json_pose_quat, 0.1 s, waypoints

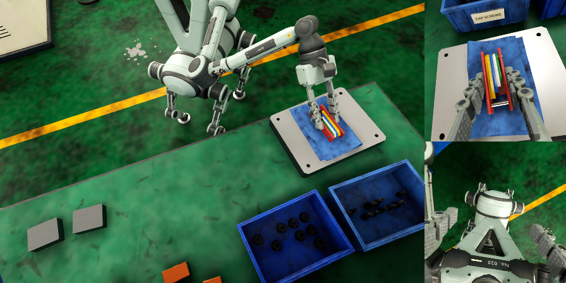R 332 28 1087, 0 0 -100, 0 -100 0, 116. L 450 671 925, 45 52 -72, 76 -65 0, 35. Camera 897 611 1544, -37 -28 -89, -44 89 -9
{"right": {"position": [0.332, 0.028, 1.087], "rotation": [0.001, -1.000, 0.000, 0.000], "gripper": 0.116}, "left": {"position": [0.450, 0.671, 0.925], "rotation": [0.156, -0.843, -0.386, -0.339], "gripper": 0.035}}

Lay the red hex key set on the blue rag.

{"left": {"position": [0.450, 0.671, 0.924], "gripper": 0.052}}
